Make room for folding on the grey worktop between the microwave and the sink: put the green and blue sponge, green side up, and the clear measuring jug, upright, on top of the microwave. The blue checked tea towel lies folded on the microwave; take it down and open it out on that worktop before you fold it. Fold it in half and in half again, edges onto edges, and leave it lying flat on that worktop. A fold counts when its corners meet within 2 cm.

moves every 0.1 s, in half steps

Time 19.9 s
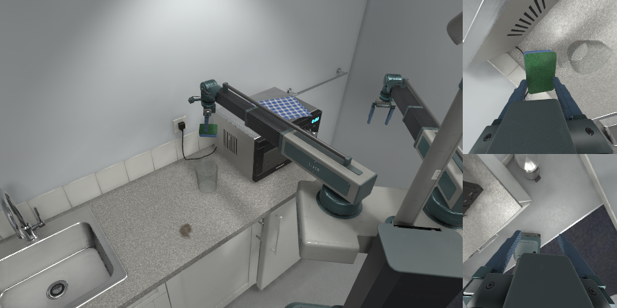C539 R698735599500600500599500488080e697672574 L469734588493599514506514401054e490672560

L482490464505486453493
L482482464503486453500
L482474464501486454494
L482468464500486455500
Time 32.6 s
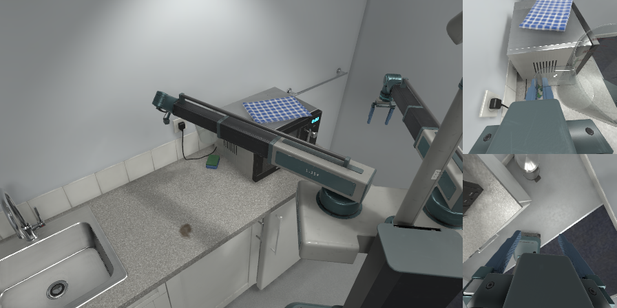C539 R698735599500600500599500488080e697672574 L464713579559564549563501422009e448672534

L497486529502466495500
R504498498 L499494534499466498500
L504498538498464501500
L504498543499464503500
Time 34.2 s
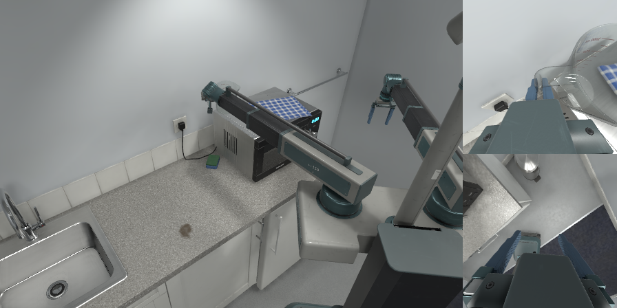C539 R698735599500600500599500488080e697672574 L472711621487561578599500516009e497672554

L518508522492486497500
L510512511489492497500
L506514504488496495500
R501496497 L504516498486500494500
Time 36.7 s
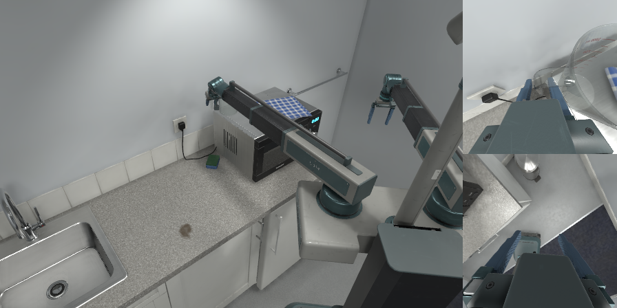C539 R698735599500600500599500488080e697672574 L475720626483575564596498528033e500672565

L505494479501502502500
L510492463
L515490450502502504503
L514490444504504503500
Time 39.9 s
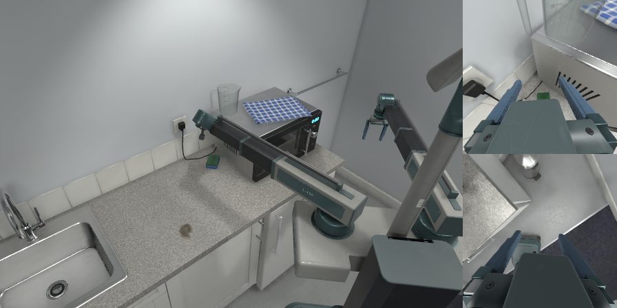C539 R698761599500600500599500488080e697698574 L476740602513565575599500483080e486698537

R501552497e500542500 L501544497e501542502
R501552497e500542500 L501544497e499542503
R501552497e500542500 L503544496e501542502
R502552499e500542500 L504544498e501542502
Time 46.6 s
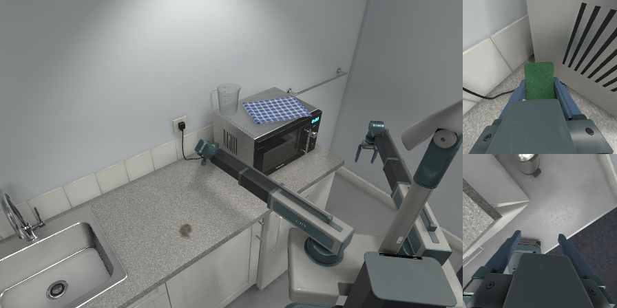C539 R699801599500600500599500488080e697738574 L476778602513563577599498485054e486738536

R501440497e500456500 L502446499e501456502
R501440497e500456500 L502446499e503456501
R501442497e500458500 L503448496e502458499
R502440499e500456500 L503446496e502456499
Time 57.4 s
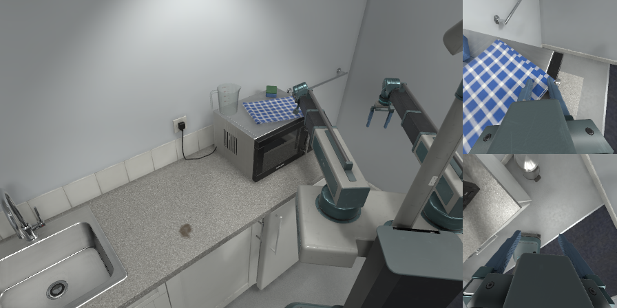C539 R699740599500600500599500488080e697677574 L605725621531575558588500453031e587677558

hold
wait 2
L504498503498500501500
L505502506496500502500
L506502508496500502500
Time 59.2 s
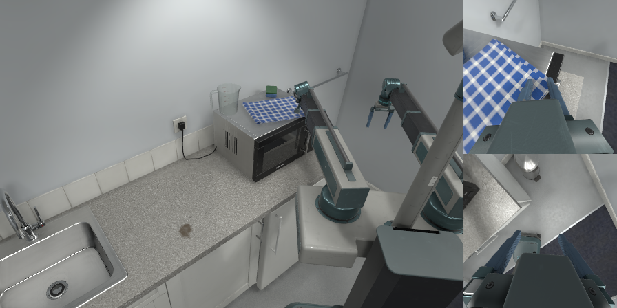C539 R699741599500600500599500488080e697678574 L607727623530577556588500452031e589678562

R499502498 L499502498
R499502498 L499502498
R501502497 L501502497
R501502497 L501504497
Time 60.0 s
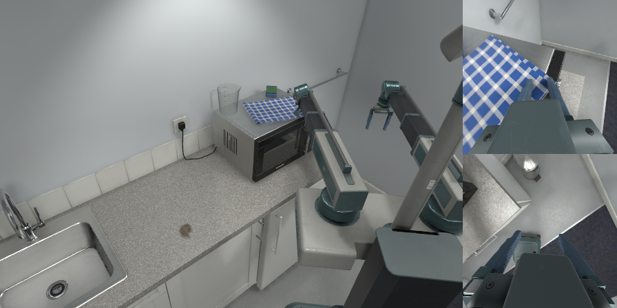C539 R699744599500600500599500488080e697681574 L607730623530577556588500452031e589681562

R501506497 L501506497
R501496497e501500502 L499496498e501500502
hold
hold
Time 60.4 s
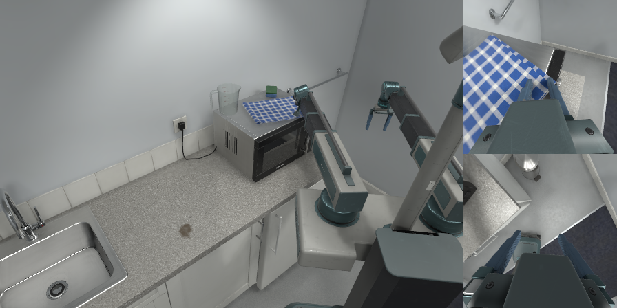C539 R699745599500600500599500488080e697682574 L607730623530577556588500452031e589682562

R499496498 L501496497
hold
hold
L499496498500500500490
L501496497500498500490
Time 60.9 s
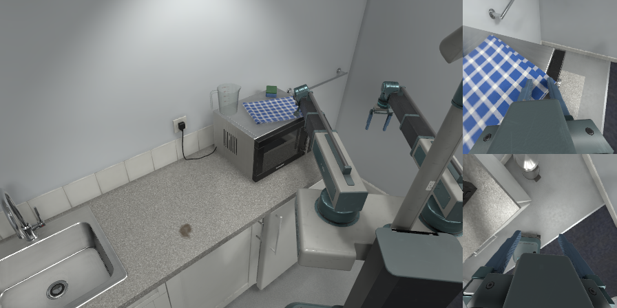C539 R699745599500600500599500488080e697682574 L607730623530577556588500452031e589682562

L501496497499498498490
hold
L499496498499498498490
L499496498499498498490
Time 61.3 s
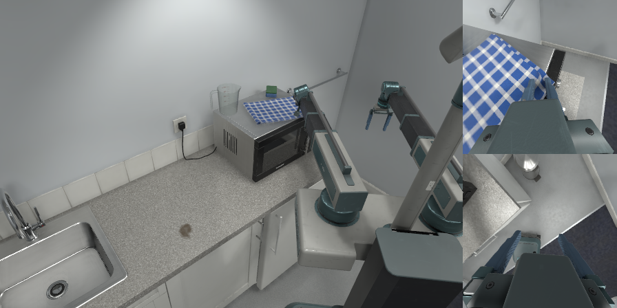C539 R699745599500600500599500488080e697682574 L607730623530577556589499454021e589682562

L499496498500498500490
L501496497500498500492
L501496497497500499495
L501498497497500499500
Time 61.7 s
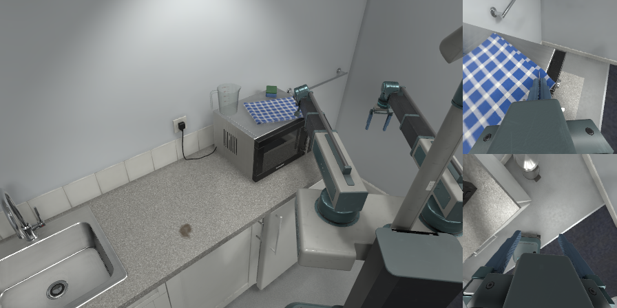C539 R699745599500600500599500488080e697682574 L607730623530577556589498455003e589682562

L499496498500498500500
L501496497500498500500
hold
L499496498499498498500
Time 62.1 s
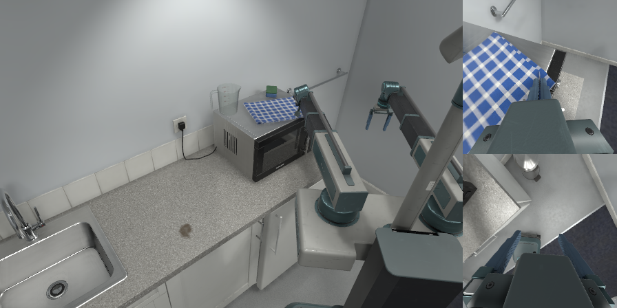C539 R699745599500600500599500488080e697682574 L607730623530577556590498455003e589682562

hold
hold
L496490500504500500500
L490480503510502497500
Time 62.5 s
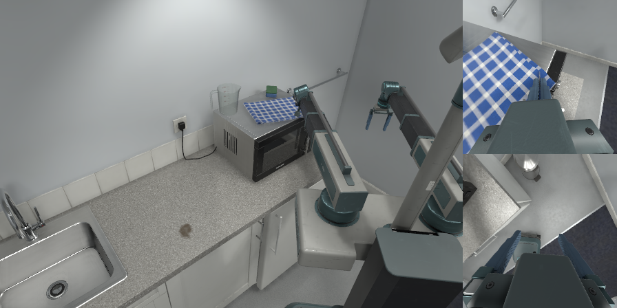C539 R699745599500600500599500488080e697682574 L607730623530577557590497456003e589682561

L481468507518502495500
L474460511523502493500
L467456515525500492500
L457460522522500495500
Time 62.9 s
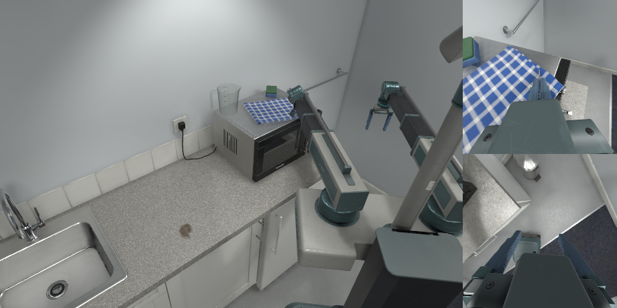C539 R699745599500600500599500488080e697682574 L601723626534565568589500455003e582682558

L443472529515498499500
L431486537507496501500
L428494539504494503500
L431498535502494504500
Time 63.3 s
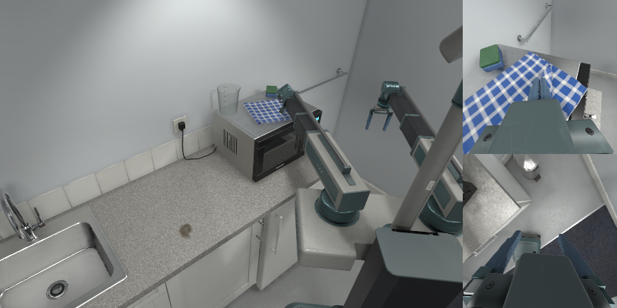C539 R699745599500600500599500488080e697682574 L589720632533560573590503457003e571682562

L447498527500496504500
L464498518
L481496507501498502500
hold
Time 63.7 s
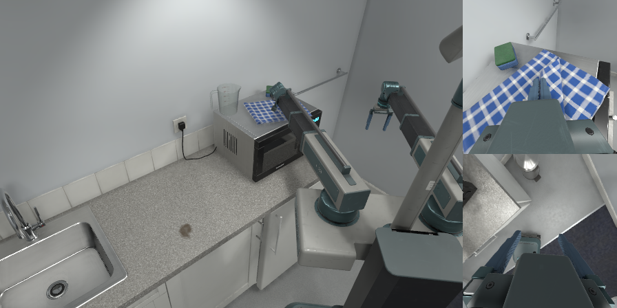C539 R698745599500600500599500488080e697682574 L578720638529561574591505459003e565682567

hold
hold
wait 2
L501496497500500500506
L501496497499498498520
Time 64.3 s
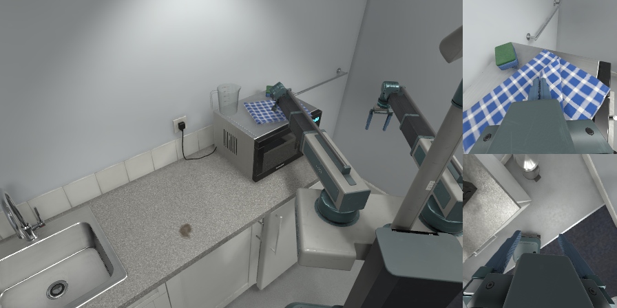C539 R698745599500600500599500488080e697682574 L578720638529561574591506459003e565682567

L501496497498498496500
L501496497498498496527
hold
L501494497502498499500
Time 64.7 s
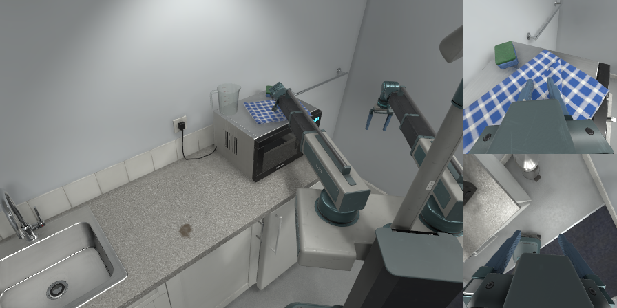C539 R698745599500600500599500488080e697682574 L578720638529561574592503461030e565682567

L504488495504500498500
L509482491508502498500
L520470486514502497500
L532462479518502495500
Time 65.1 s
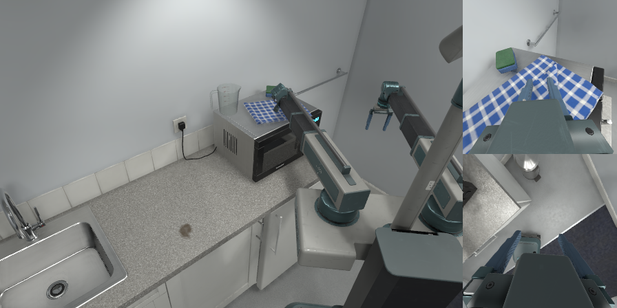C539 R698745599500600500599500488080e697682574 L581716636531554578592504460030e566682563

L550472470513506495500
L564490463504508498500
L573514458489508501500
L574532460479506504500
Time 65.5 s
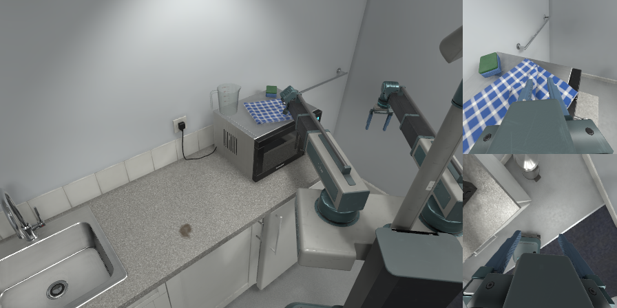C539 R699745599500600500599500488080e697682574 L595717629535555575590503456030e575682556

L566542466475506508500
L557546471474506511500
L541536479478504509500
L529524485485502505500
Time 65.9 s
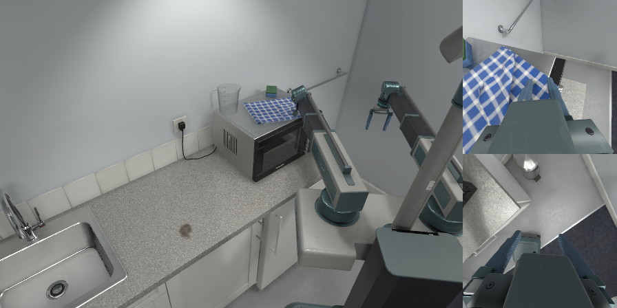C539 R699745599500600500599500488080e697682574 L606725624534569564588501452030e586682558

L513510491492500502500
hold
hold
hold
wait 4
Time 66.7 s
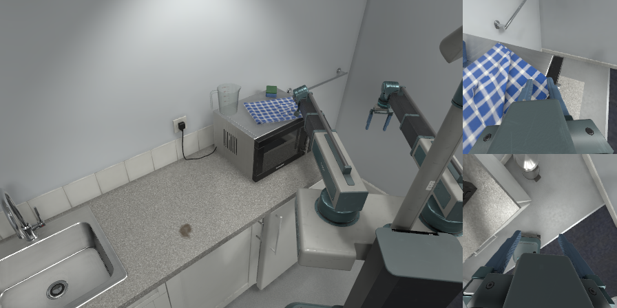C539 R699745599500600500599500488080e697682574 L608727623533571562588500452030e588682559

L498502496496500502500
L496506497495500503500
L498510496493500504500
L497512495491500505500
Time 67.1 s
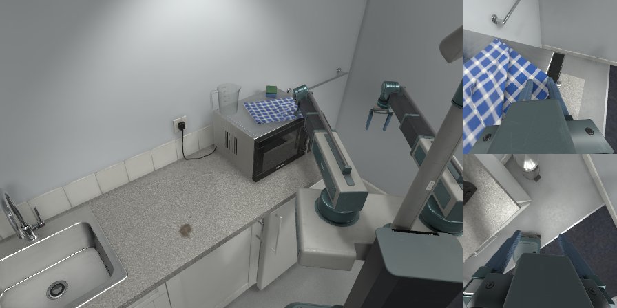C539 R699745599500600500599500488080e697682574 L607729623532574559588500452030e588682561

L497508495493500504500
L498504496495500503495
hold
L501498497500500500488
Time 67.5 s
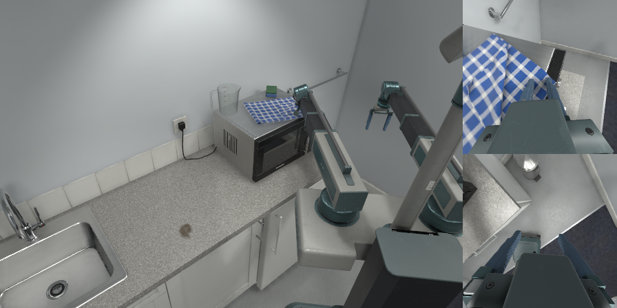C539 R699745599500600500599500488080e697682574 L607731623530578555588500452018e589682562

hold
L499496498499498498491
L499496498499498498491
L499496498500498500497
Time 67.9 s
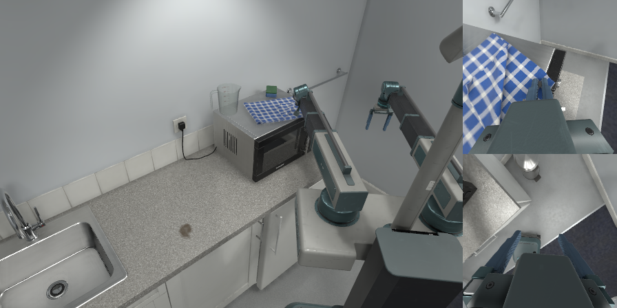C539 R699745599500600500599500488080e697682574 L607731623531577555588499453007e589682562

L499496498500498500500
L501496497499498498500
hold
hold
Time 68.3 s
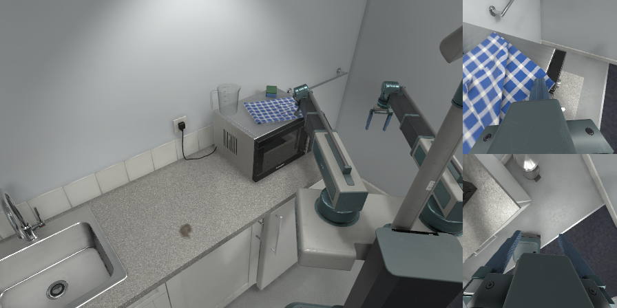C539 R699745599500600500599500488080e697682574 L607731623530577555589498454000e589682562

L499496498500498500500
hold
L501496497499498498500
hold
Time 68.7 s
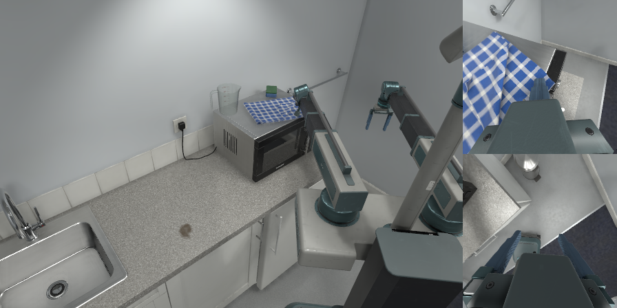C539 R699745599500600500599500488080e697682574 L607731623530578556590497456000e589682562

hold
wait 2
L499496498500502500510
L499496498501502502524
L499496498502504504500
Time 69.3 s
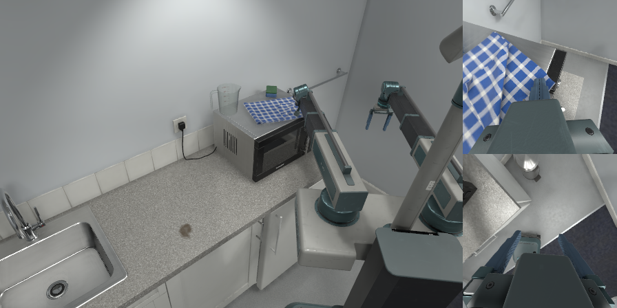C539 R699745599500600500599500488080e697682574 L607731623530578555589498455007e589682562

L501496497502504504532
L501496497502504504500
hold
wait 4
L501498497
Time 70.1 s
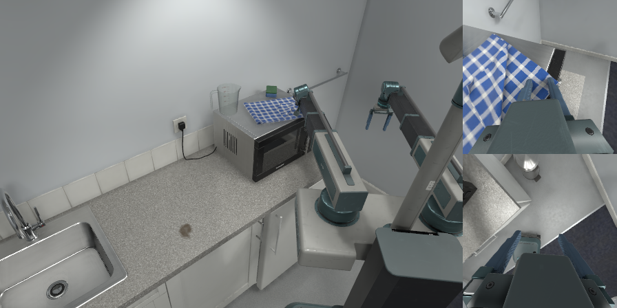C539 R699745599500600500599500488080e697682574 L607731623530578556588500452032e589682562

L501500497498500501500
L499500498498500501494
hold
L499498498500500500490
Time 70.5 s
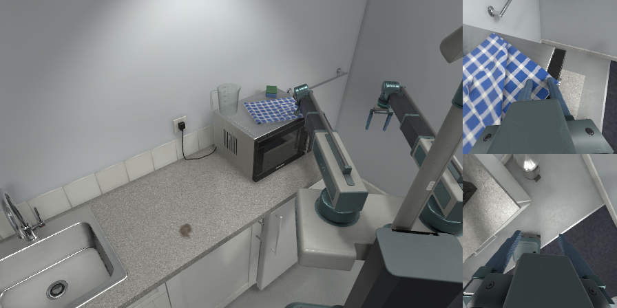C539 R699744599500600500599500488080e697682574 L607731623530578555588500452032e589682563

L499498498499500498490
L499498498499498498490
hold
L499498498500498500490
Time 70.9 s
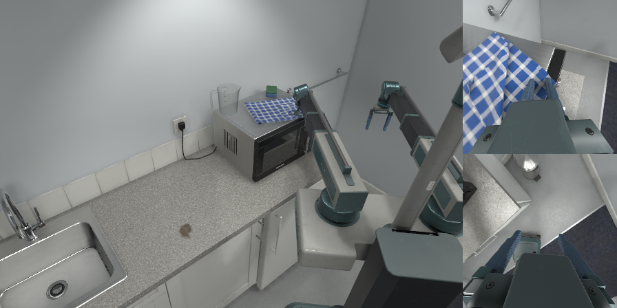C539 R699745599500600500599500488080e697682574 L607731623530578555588499453022e589682563

hold
L499498498500498500494
L499498498499498498494
L500498500499498498495
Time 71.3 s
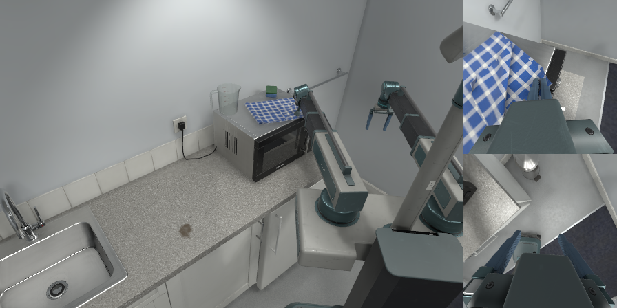C539 R699745599500600500599500488080e697682574 L607731623530578555589498454003e589682563

hold
hold
hold
L499498498499498498500
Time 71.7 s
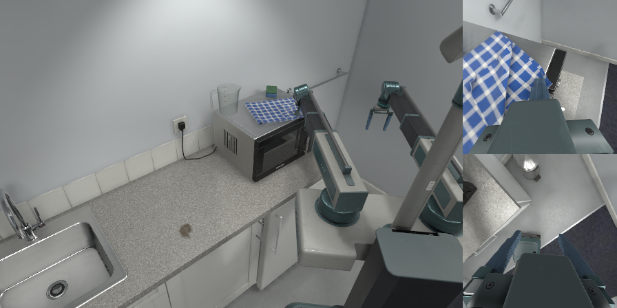C539 R699745599500600500599500488080e697682574 L607731623530578555589498455000e589682563

hold
hold
hold
L499494498503500501500
L499490498506502499510
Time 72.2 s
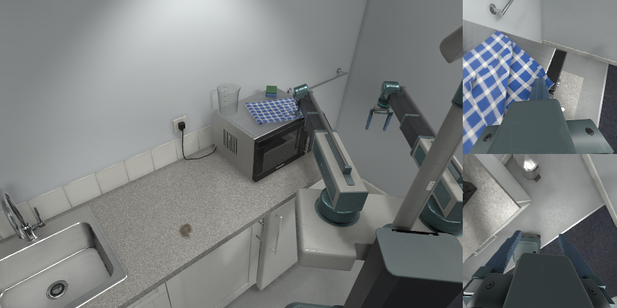C539 R699745599500600500599500488080e697682574 L607731623530578555590497456000e589682562

L501484497511504499506
L499480498513504498514
L496482500510504497500
L491486505506504499522
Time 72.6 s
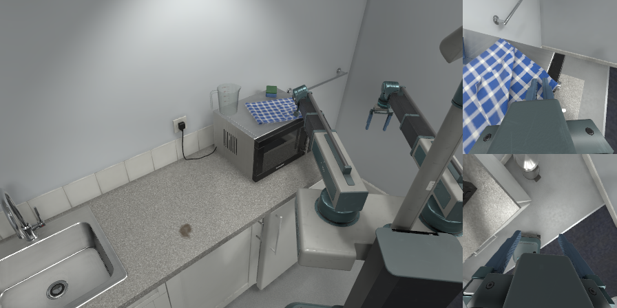C539 R699745599500600500599500488080e697682574 L607728623532573560588499453010e587682560

L491490509504502500500
L491492509502500499523
L492494506502500499500
L493494504
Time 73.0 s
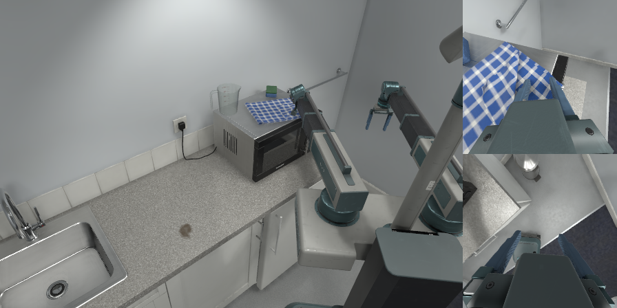C539 R699745599500600500599500488080e697682574 L604727625534572561588500452040e585682561

hold
L499496498
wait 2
L502500495498500501500
L503502492496500502500
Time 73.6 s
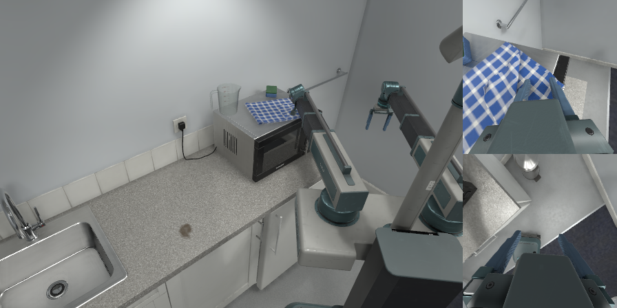C539 R699745599500600500599500488080e697682574 L604727625533572561588500452040e585682562

L505506493495500503500
L504510494491500505500
L502512495491500505500
L501510497492500506496
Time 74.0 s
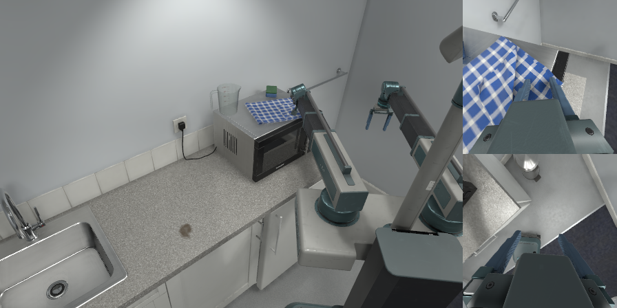C539 R699745599500600500599500488080e697682574 L605730624531576557588500452040e587682563

L501504497
L501500497498500501488
L501498497499498498500
L501496497499498498490
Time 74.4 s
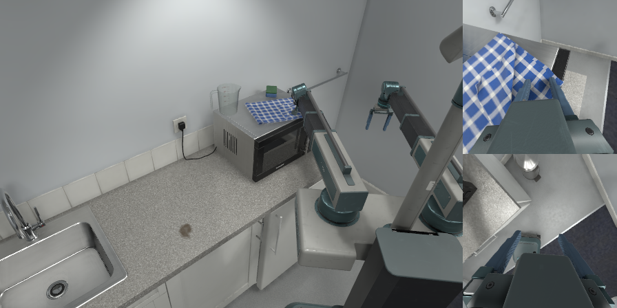C539 R699745599500600500599500488080e697682574 L605731624530578555588500452039e587682564

L499496498500498500490
L499498498500498500490
L499498498500500500490
L499496498499500498490
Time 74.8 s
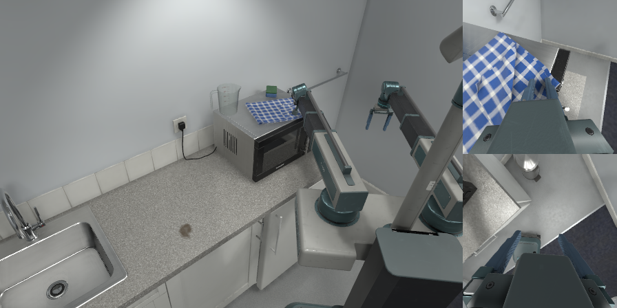C539 R699745599500600500599500488080e697682574 L605731624530578555588499453019e587682564

L500498500499498498491
L500498500500498500491
L499496498500498500490
L499496498500498500495
